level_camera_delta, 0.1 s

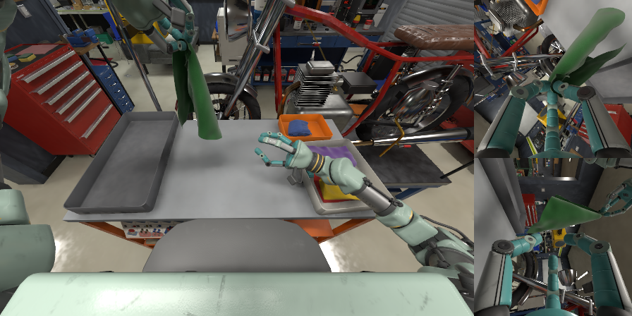R 79 362 342, -92 -14 37, 30 -86 42, 41, tips 0 -29 147, 25 14 147, -25 14 147. L -119 111 408, 23 73 64, -18 68 -71, 4, tips 0 9 147, 9 -6 147, -8 -6 147. Base. Head 0 52. Camera 1490, 0 79 61, 100 0 0

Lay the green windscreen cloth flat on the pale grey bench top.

R489492501500504499499t500500500i500500500m500500500 L501499511499482490496t500495497i495504497m505504497 B500500500 E500500
